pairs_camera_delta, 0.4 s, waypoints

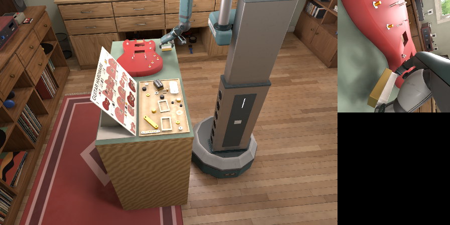R -18 -469 1592, -3 27 96, -99 9 -6, 45, tips 16 6 125, 16 86 126, 6 45 63. Base. Camera 1728, -2 -69 -72

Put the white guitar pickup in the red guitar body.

position x=-4 y=+5 z=-4 rotation rx=+12.5 ry=-9.2 rz=-6.2 grip=-15 thumb thumb_x=+0 thumb_y=+11 thumb_z=+0 index index_x=+0 index_y=-11 index_z=+0 | base forward=+0 left=+0 turn_left=+0.0
